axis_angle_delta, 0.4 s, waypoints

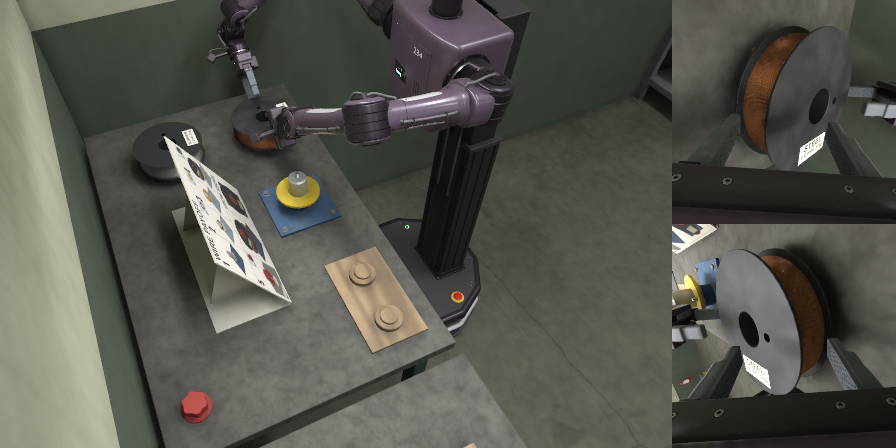R 433 -413 92, -1 74 -67, -1 -67 -74, 85. L 435 -228 93, 0 -74 -67, -1 -67 74, 86. Base. Camera 808 977 1173, -28 -57 -77, -90 43 1

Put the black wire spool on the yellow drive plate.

right position: -0.1 0.3 -1.2; rotation: -0.14 -0.58 -0.80 0.5; gripper: 3.4
left position: 0.0 -0.2 -1.2; rotation: -0.99 -0.17 -0.01 0.4; gripper: 2.8
base: 0.0 0.0 0.0
